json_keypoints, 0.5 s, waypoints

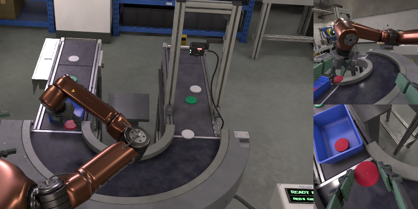R 658 -207 961, 51 -14 -85, -25 -97 1, 59. L 409 -47 1121, 35 -93 -7, -88 -31 -36, 138. Camera -759 -461 2205, 78 -6 -62, -2 -100 7
{"right": {"points": [597.0, -190.9, 1063.2, 667.4, -169.4, 960.6, 648.0, -245.5, 961.4]}, "left": {"points": [366.3, 65.2, 1129.4, 339.3, -70.9, 1092.4, 478.4, -22.4, 1149.4]}}

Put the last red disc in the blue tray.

{"right": {"points": [806.4, -174.6, 1061.5, 870.4, -138.5, 959.8, 869.5, -211.2, 959.5]}, "left": {"points": [366.4, 65.1, 1129.4, 339.2, -71.1, 1092.5, 478.4, -22.7, 1149.5]}}
